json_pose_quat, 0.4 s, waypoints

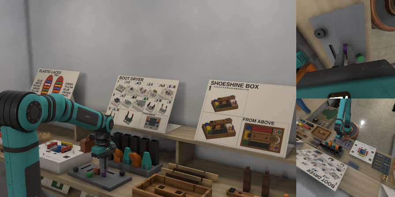R 558 -49 835, 0 0 -100, -92 39 0, 11. Camera -790 -626 1461, 95 25 -19, 26 -97 0
{"arm": {"position": [0.558, -0.049, 0.835], "rotation": [0.001, 0.553, -0.833, -0.002], "gripper": 0.011}}

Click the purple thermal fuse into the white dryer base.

{"arm": {"position": [0.560, -0.043, 0.892], "gripper": 0.000}}
